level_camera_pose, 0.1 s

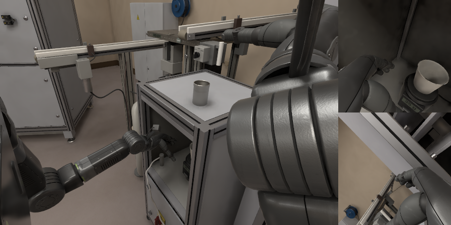R 146 20 304, -18 -7 98, 95 -28 15, 96, tips 15 -12 123, 21 106 124, 4 106 125, -13 107 122, -28 104 102. L 29 569 649, 73 68 -3, -5 1 -100, 96, tips 15 12 123, 21 -106 124, 4 -106 125, -13 -107 122, -28 -104 102. Camera 760, 1 50 87, 100 -2 0
R536505326482493598595472515096t500500500i500500500m500500500r500500500l500500500 L507642412573568497495501400096t500500500i500500500m500500500r500500500l500500500

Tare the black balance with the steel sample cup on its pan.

R537505326482493598595472515096 L515643418565576497494500400096
